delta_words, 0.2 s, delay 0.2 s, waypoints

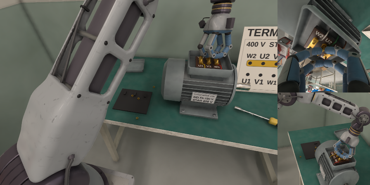R 260 302 493, -6 93 -36, 91 20 37, 5, tips 18 -10 130, 18 10 131, -18 6 129, -18 -6 129. Base. Camera 535, -5 68 73, 100 7 0

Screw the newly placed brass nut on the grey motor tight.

R left 3 down 2 near 1 cw 9 close 5t500504498i500494497m500497499r500503499 B500500500
